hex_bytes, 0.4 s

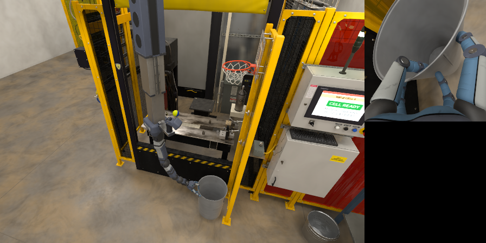R 193 1817 1221, 84 54 -7, -54 84 -10, 29, tips 0 1 133, 83 1 146, 0 46 146, -83 0 146. Base. Camera 2207, 0 60 80, 100 -1 0

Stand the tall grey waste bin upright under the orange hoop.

80480480C7DA7EA7F4E668007AA86281B8007FD7FF80D7FA7DD8037F4800800800
